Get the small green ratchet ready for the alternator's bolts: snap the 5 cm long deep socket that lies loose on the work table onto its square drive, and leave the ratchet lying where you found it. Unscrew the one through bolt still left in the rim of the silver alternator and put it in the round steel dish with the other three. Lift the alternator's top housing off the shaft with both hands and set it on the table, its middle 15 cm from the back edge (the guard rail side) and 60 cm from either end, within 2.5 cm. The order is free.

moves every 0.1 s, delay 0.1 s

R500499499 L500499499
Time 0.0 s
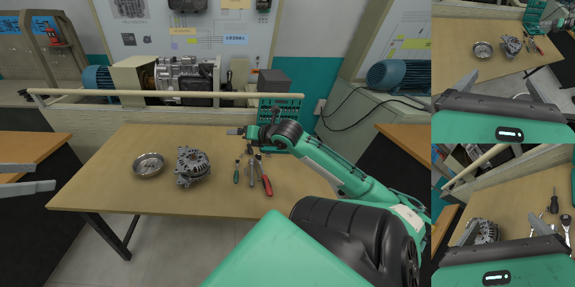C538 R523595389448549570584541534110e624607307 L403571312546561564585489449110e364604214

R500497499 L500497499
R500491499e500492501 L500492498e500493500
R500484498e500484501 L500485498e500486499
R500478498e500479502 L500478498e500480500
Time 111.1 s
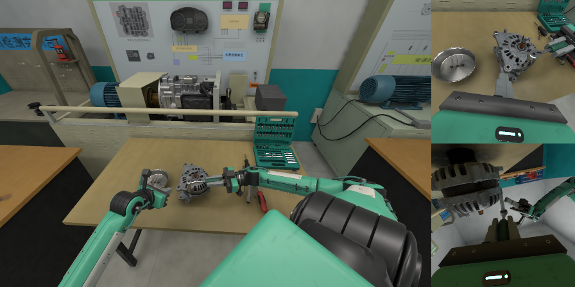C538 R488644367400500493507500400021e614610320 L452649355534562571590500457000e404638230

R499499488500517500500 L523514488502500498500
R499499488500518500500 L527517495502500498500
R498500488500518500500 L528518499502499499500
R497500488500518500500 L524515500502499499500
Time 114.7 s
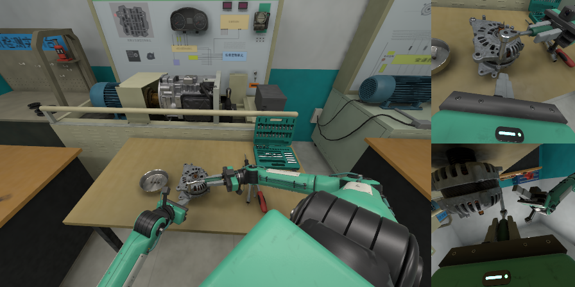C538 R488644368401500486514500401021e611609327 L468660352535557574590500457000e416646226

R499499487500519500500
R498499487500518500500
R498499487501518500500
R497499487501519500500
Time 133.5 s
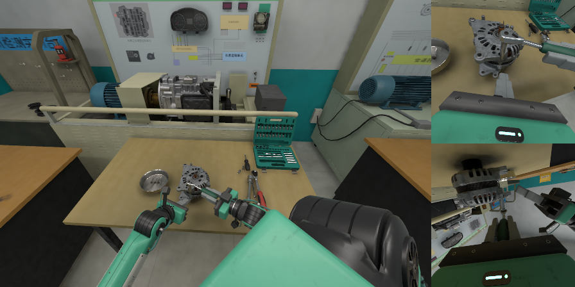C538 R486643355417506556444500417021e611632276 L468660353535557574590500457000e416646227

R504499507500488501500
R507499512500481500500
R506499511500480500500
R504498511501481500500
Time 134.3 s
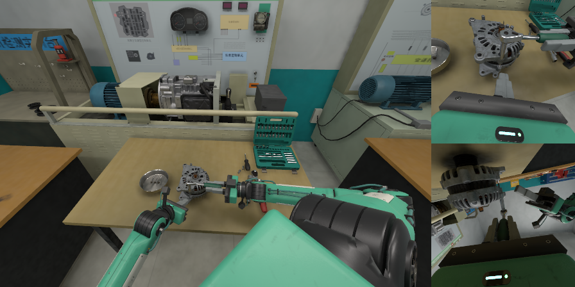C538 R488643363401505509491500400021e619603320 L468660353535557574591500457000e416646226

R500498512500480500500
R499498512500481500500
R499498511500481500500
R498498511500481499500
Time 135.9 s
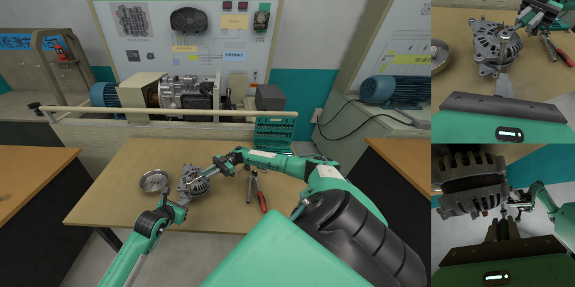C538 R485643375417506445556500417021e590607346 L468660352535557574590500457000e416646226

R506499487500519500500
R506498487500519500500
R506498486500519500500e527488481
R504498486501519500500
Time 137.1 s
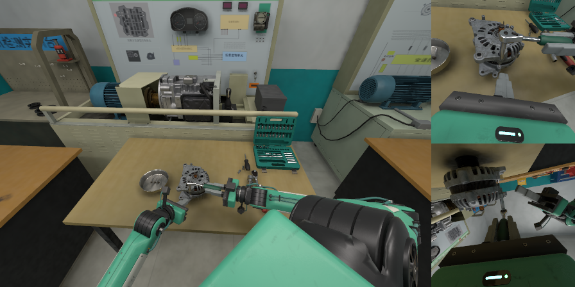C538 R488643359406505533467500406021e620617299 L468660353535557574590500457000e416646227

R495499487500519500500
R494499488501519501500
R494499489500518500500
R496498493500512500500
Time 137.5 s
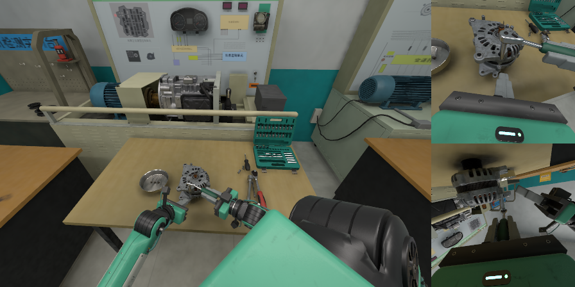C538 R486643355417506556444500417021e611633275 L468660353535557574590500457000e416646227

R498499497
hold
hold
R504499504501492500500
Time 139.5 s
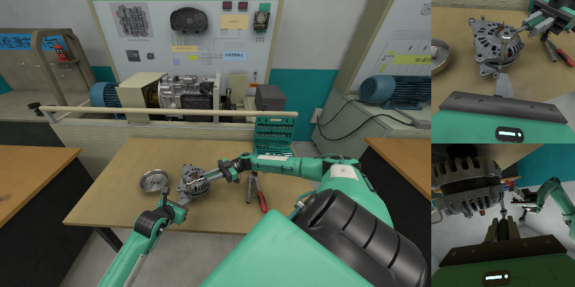C538 R486643373411505455545500411021e602601341 L468660352535557574591500457000e416646226

R492498507500481500500
R491498507500481500500
R491498505500484500500
R497498498500497501500
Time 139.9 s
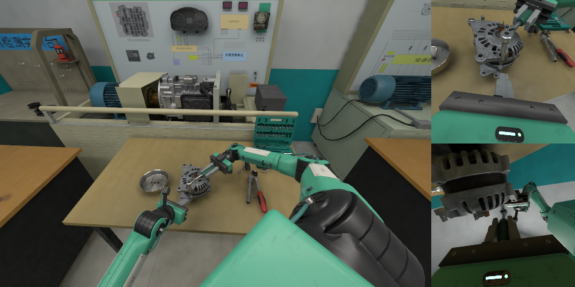C538 R483643378428506431569500428021e584608349 L468660352535557574591500457000e416646226

R504499491500512501500
R509499487500519501500
R509498486500520500500
R507498487500519500500
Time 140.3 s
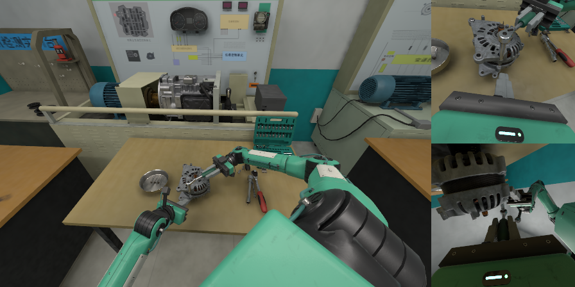C538 R485643375417505445555500417021e591606346 L468660352535557574590500457000e416646226

R506499487500518500500
R506499487500519500500
R505498486500519500500
R504498486500519500500
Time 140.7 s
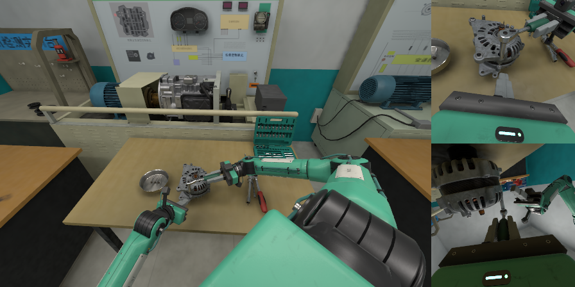C538 R488643370404505472528500404021e606598339 L468660352535557574590500457000e416646226

R502498486501519501500
R501499486501519501500
R501499486500519500500
R500498486500519500500e515528456
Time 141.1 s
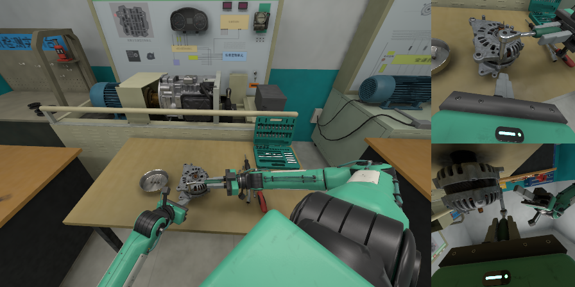C538 R488643364400506505495500400021e618598326 L468660352535557574590500457000e416646226

R499499486500519501500
R498499486500519501500
R497499487500519500500
R496499487501519500500
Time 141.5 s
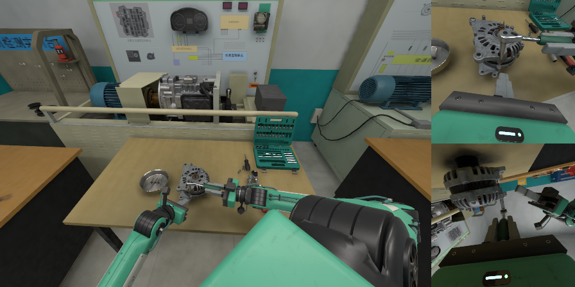C538 R488643359406506533467500406021e620616300 L468660353535557574590500457000e416646226

R495499487501519501500
R494499488501519501500
R494499490500517500500
R499499498500503500500
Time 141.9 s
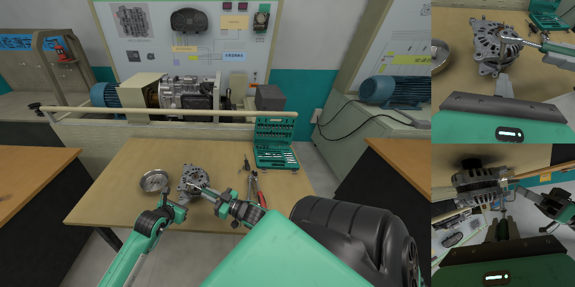C538 R486643355417506556444500417021e610633275 L468660353535557574590500457000e416646227

R505499507501488500500
R507499511500481501500
R506499512500480501500
R504498511501481500500
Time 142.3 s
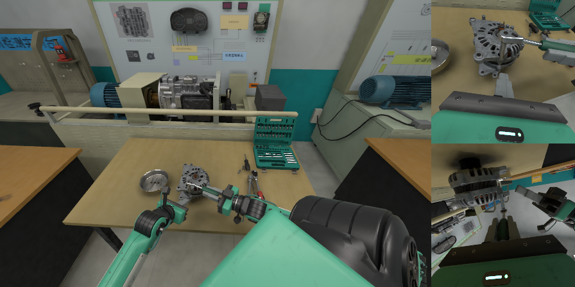C538 R487643357409505541459499409021e616626286 L468660353535557574590500457000e416646226

R503498511501482499500
R502497511500481499500 L499499498
R502498512500481500500
R501498512500480500500
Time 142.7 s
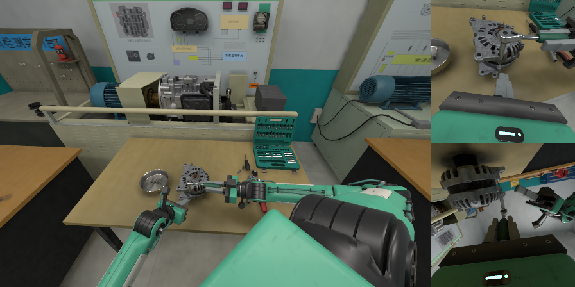C538 R488643362401505513487500401021e620604317 L468660353535557574591500457000e416646226

R500498512500480500500
R500498512500481500500
R499498511500481500500
R497498510500481499500
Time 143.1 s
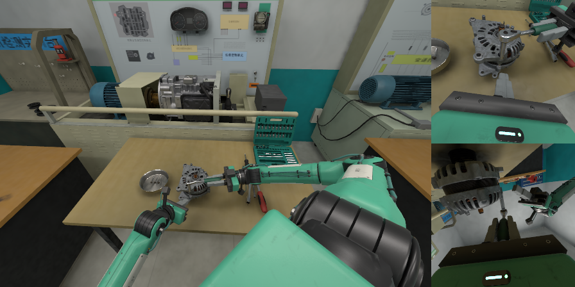C538 R488643368402505483517500401021e613594334 L468660352535557574590500457000e416646226

R496499510500481499500
R495499509500481500500
R494499509500481500500
R492499508500481500500
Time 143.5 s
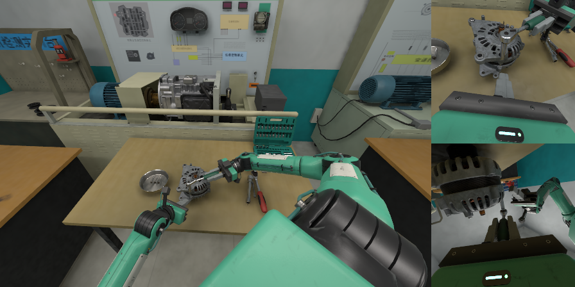C538 R486643373411505455546500411021e602600342 L468660352535557574591500457000e416646226

R492498508500481500500
R491498507500481500500
R491498505500484500500
R497498498500498501500
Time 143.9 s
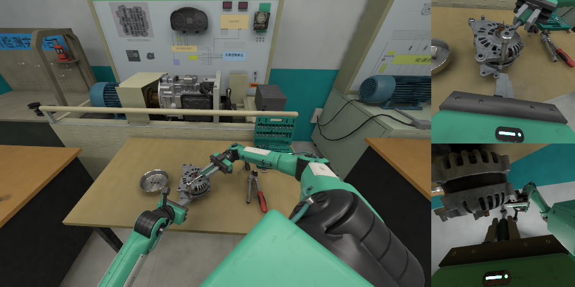C538 R483643378430506429571500430021e580608351 L468660352535557574591500457000e416646226

R504499491500513501500
R509499487500519501500
R509499487500519500500
R507499487500519500500
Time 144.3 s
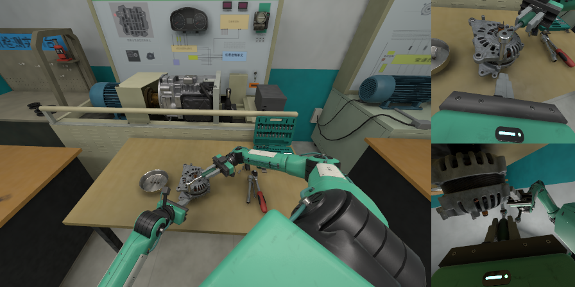C538 R485643375417505445555500417021e591605347 L468660352535557574590500457000e416646226

R506499487500519500500
R506498487500518500500
R505498486500518500500
R504498486500519500500
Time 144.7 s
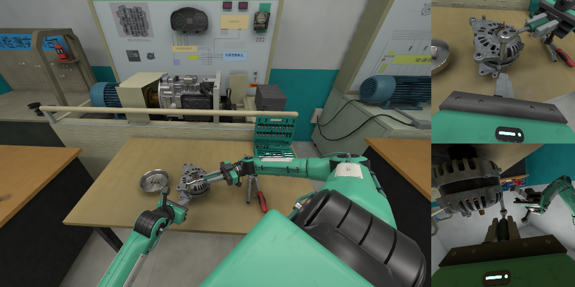C538 R487643370404505471529500404021e606597340 L468660352535557574590500457000e416646226

R503498486500520501500
R501498486501520501500e519506474
R500499486501519500500e518518466
R500499486500519500500
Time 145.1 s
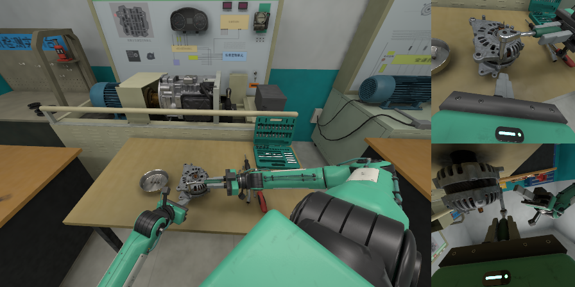C538 R488643364400506505495500400021e618597327 L468660353535557574590500457000e416646226

R499499486500519501500
R498499487500519501500
R497499487500519500500
R496499487501519500500
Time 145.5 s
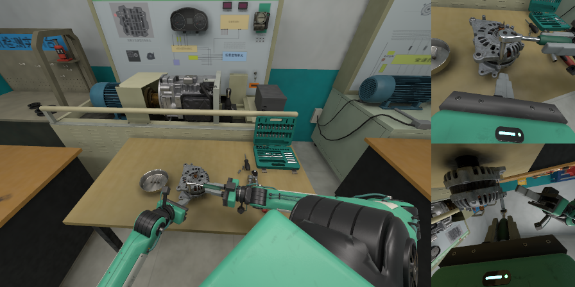C538 R488643359406506533467500406021e620616301 L468660353535557574590500457000e416646227

R495499487501519501500
R494499488500519501500
R494499489500518500500
R496499493501512500500
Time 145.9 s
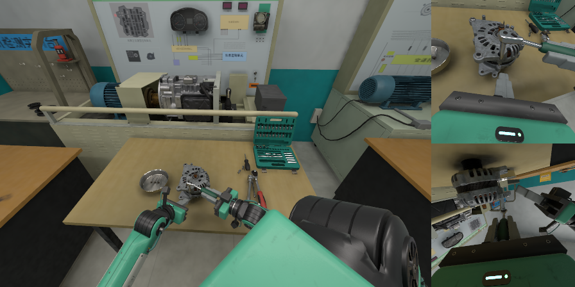C538 R486643355417506556444500417021e611633275 L468660353535557574590500457000e416646227

hold
hold
hold
R503499504501492500500
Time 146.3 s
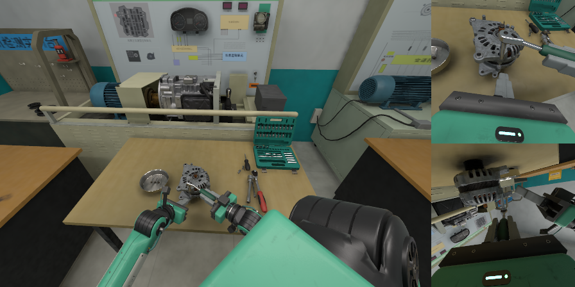C538 R485643353421505561439500421021e603639263 L468660353535557574590500457000e416646227

R505498510501483500500
R507498513500479500500
R506498514500477500500e531441590
R504498514500476500500e515442583
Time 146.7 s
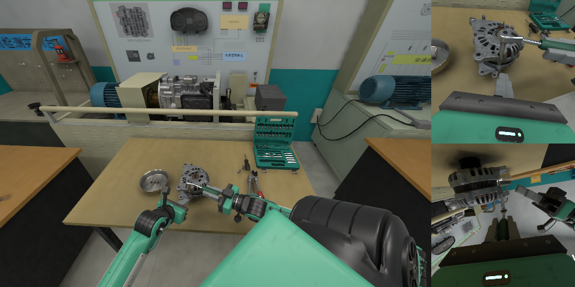C538 R487643358408505539461500408021e617624288 L468660353535557574590500457000e416646226

R503498515500475500500e501446577
R501498517500472500500e488453573
R500497519500470500500e478471559
R499498518500471499500e472496540
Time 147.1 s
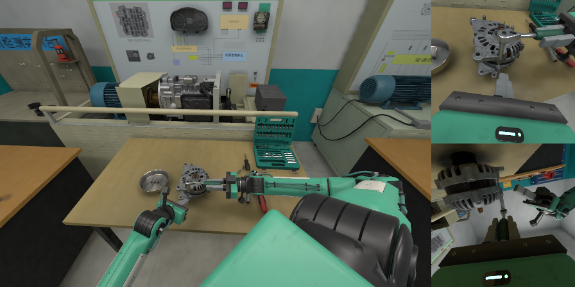C538 R488643365400504499501500400021e618601323 L468660353535557574591500457000e416646226

R498498517500472499500e466519526
R495499516500470499500e455535521
R491499516500469500500e441543522
R487500515500468500500e427543523
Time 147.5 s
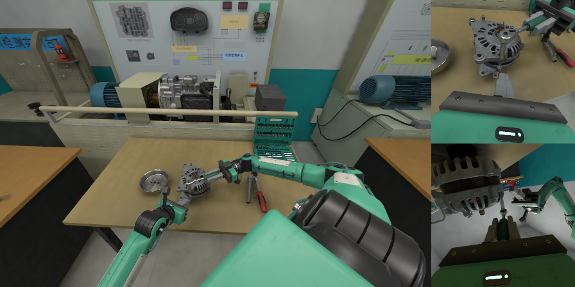C538 R486643374414505449551500414021e596611339 L468660352535557574591500457000e416646226

R486499512499471500500e425530523
R494499500500492500500e474513504
R505499488501516500500e535501478
R513499480501528500500
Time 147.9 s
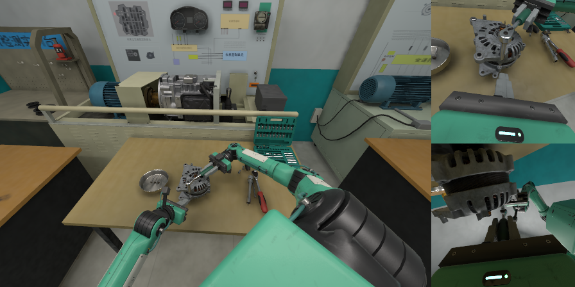C538 R484643377424505435565500424021e581619343 L469660352535557574591499457000e417646225

R512499480500528500500
R508499480500527500500
R505499480500527500500
R504499478500529500500
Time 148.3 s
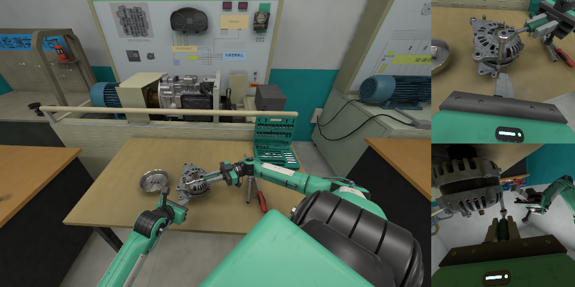C538 R487643369402505479521501402021e609615322 L468660352535557574590500457000e416646226

R503500477500530500500e526510442
R500499476500531499500e516518437
R497499477500532499500e506524436
R495500478500533499500 L499499499
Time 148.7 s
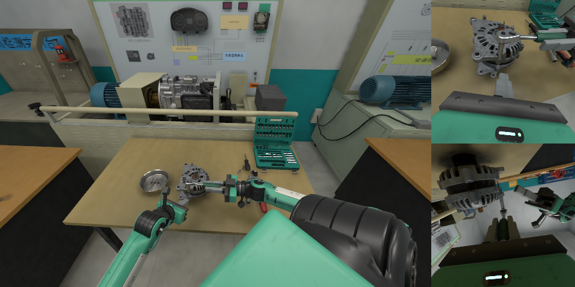C538 R488643361402505521479500402021e616620302 L468660353535557574590500457000e416646226

R493500479500533500500
R494499484500524500500
R501499499500498499500
R508499513500476500500
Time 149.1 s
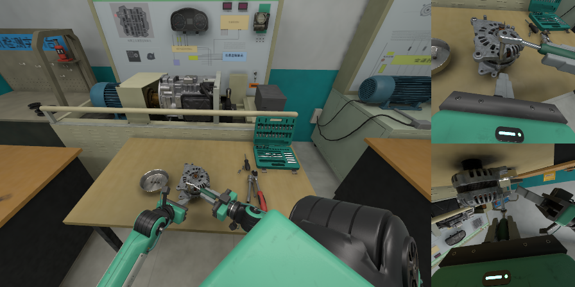C538 R486643355418505557443500418021e610634274 L468660353535557574590500457000e416646227

R510500520499467500500
R507499520499468500500 L501500499
R503498520500469499500e496473568
R500498519500468499500e483480565
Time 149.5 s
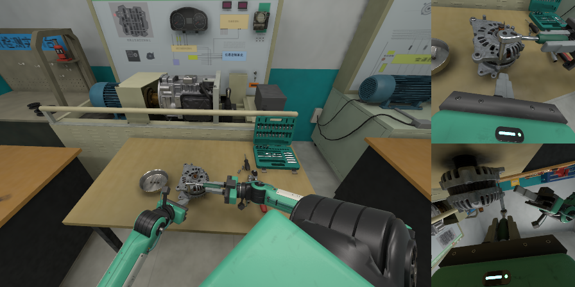C538 R488643362401504511489499401021e617620300 L468660353535557574590500457000e416646226

R498498519500468499500e471491559
R496498519500468499500e458509548
R493498517500469499500e445524538
R490499515500470500500e433528533
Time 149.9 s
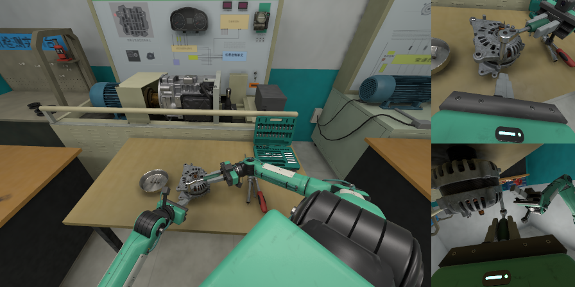C538 R487643372407505463537500407021e605617325 L468660352535557574591500457000e416646226

R487499513500470500500e425522534
R487498509500474500500e432510532
R496498497500495500500
R507499486500519500500e544500473
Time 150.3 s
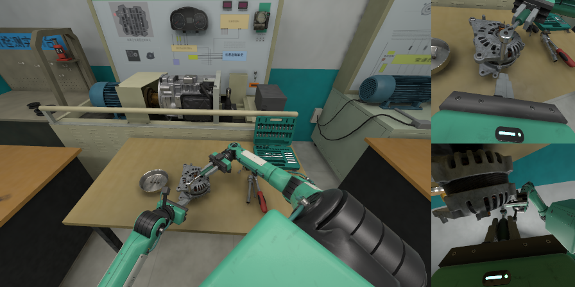C538 R483643378428505430570500428021e576625339 L468660352535557574591500458000e416646225

R513499479500530500500e571489462 L503497497
R511499478501530500500e569475467 L501498498
R507499478500529500500e558473467 L499499500
R505500478500530500500 L498500500
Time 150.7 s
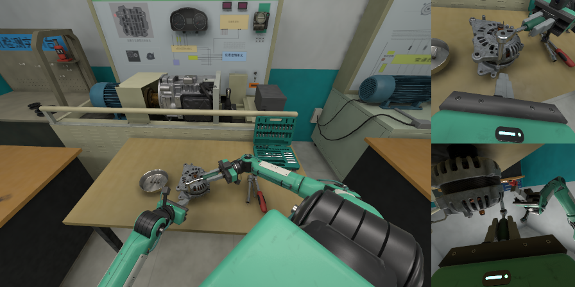C538 R487643370404505473527500404021e606618323 L468660352535557574591500457000e416646226

R503500477500531500500
R502499476500531500500
R499499476500532499500
R496499477500532499500 L500499499
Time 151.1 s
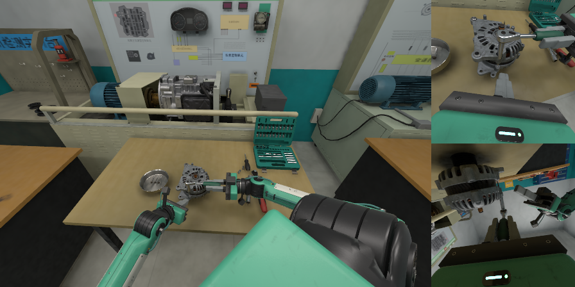C538 R488643361402505521479500402021e616622298 L468660353535557574590500457000e416646226

R494499478500533499500
R492499479500532499500
R497499492500512500500
R505499508500485500500
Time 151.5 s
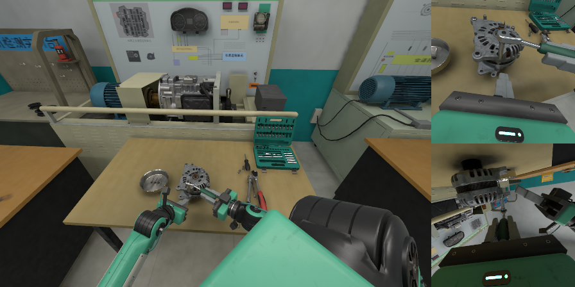C538 R486643354418506558442500418021e611633276 L468660353535557574590500457000e416646227

R510500518500470500500
R509499521500467501500e514468566
R505498520500468500500e501474566
R501498519500468499500e491477568
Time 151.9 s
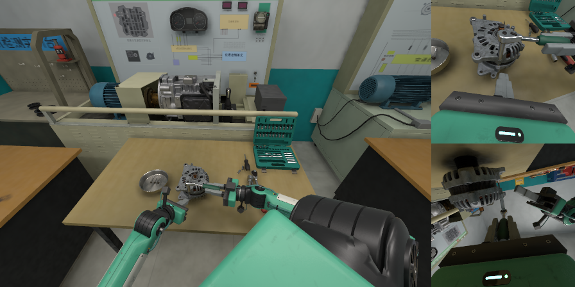C538 R488643361402504517483500402021e616623295 L468660353535558574590500457000e415646226

R498498519500468499500e478486563
R497498520500468499500e464501554 L500499499
R494498518500469499500e451517542
R492498516500470500500e439526536
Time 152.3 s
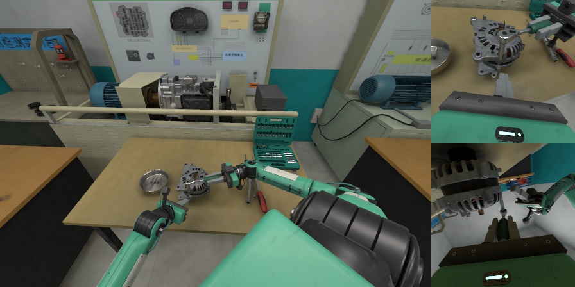C538 R487643371405505469532500405021e607617322 L468660352535557574591500457000e416646226

R489499514500470500500e429523536
R486499512499469500500e424511539
R491498504500483499500e459499526
R501499491500508500500e522495492
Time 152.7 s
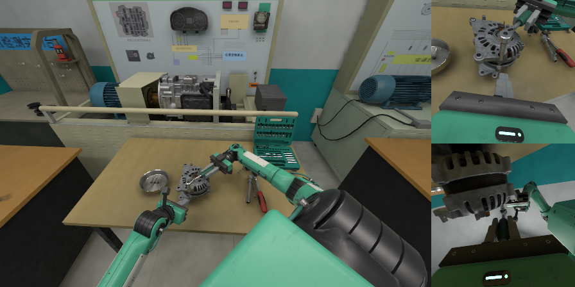C538 R483643378428505431569500428021e577624340 L468660352535557574591499458000e417646225

R511499481500526500500e564489469
R513499478501531500500e572477467 L503497497
R509499478501530500500e563468472 L500499498
R506499478500530500500e553469471 L498500500
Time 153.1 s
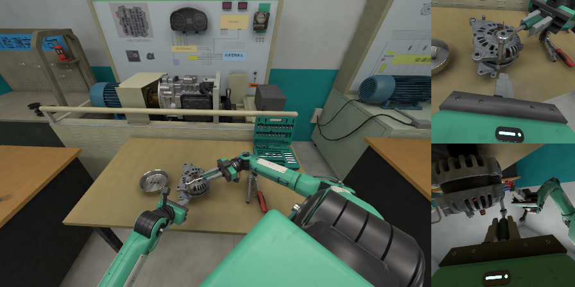C538 R486643372407505463538501407021e598619330 L468660352535557574590500457000e415646226

R504499477499531500500e541485461
R502500476500532500500
R500500476500532500500
R497500477500532499500
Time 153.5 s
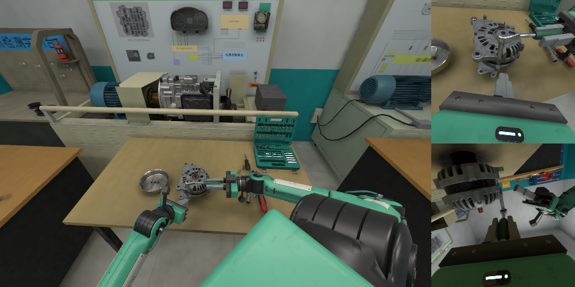C538 R488643362401504516484500401021e618616305 L468660353535557574590500457000e416646226

R494499478500532499500 L499499499
R492500479500531499500
R492499483500526500500
R496499491500515500500
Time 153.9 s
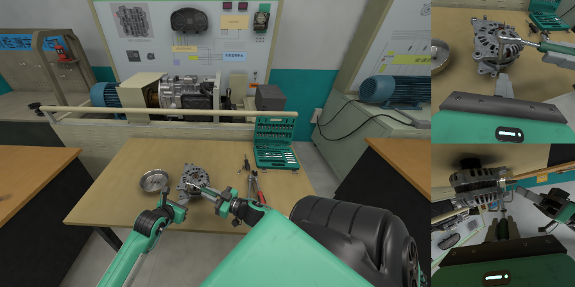C538 R485643354419505558441500419021e608635271 L468660353535557574590500457000e416646227

hold
R501499500 L502500500
hold
L500499498
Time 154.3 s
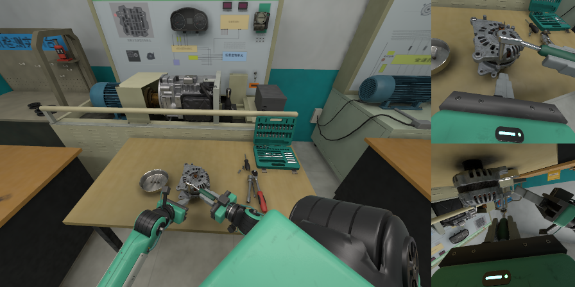C538 R485643353421505560439499420021e606636268 L468660353535557574590500457000e416646227

R502499501501498500500
R506499508501486500500
R510499516500474500500
R510499520499468500500
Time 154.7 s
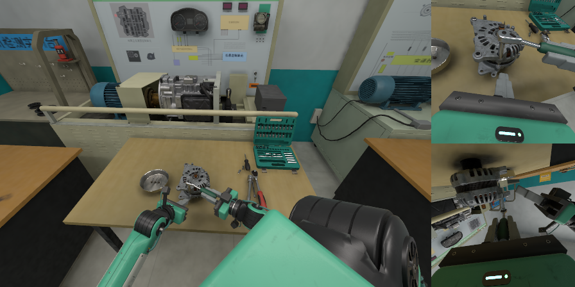C538 R487643357410505543457500410021e615627286 L468660353535557574590500457000e416646227

R507499520500467500500e513455580
R503498520500468499500e497464573
R501498520500469499500
R499498520500469499500e473488557
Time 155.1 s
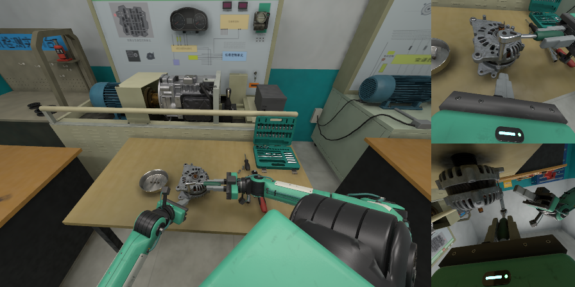C538 R488643365400504500500500400021e617614310 L468660353535557574590500457000e416646226

R498498519500470499500e461510542
R494498517500470499500e449526533
R491498516500470500500e436532531
R487499515500469500500e423530532
